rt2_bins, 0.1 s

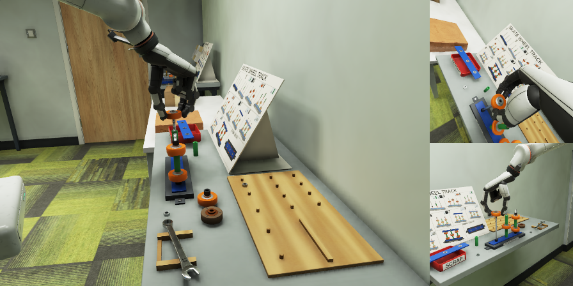R 603 26 974, -3 -1 -100, 98 19 -3, 40, tips 21 36 177, 34 97 178, 9 97 178, -15 60 80, -31 59 72. Base. Camera 313 -785 1192, 43 83 -35, 88 -47 -2

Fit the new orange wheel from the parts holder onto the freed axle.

0 128 128 126 128 128 128 209 128 128 128 128 128 128 128 128 128 128 128 128 128 128 128 128 128 128
